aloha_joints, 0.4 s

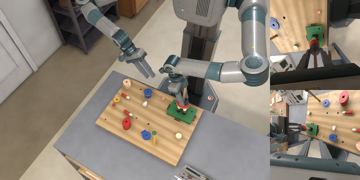R joints 76 50 -89 123 -90 51 -112, 497 -79 1078, 1 61 -79, 0 -79 -61, 36. L joints 88 23 -108 111 81 -91 1, 516 135 1011, 1 31 -95, -100 -1 -1, 42. Torso joints 867. Base. Camera 1194 330 2101, -46 -34 -82, -51 86 -7
[1.540, 0.402, -1.880, 1.943, 1.412, -1.595, 0.014, 0.33, 1.330, 0.877, -1.555, 2.142, -1.566, 0.884, -1.959, 0.28, 0.867, 0.000, 0.000, 0.000]

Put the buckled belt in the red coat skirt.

[1.539, 0.401, -1.881, 1.941, 1.411, -1.596, 0.013, 0.46, 1.332, 0.906, -1.552, 2.147, -1.546, 0.896, -1.986, 0.28, 0.867, 0.000, 0.000, 0.000]
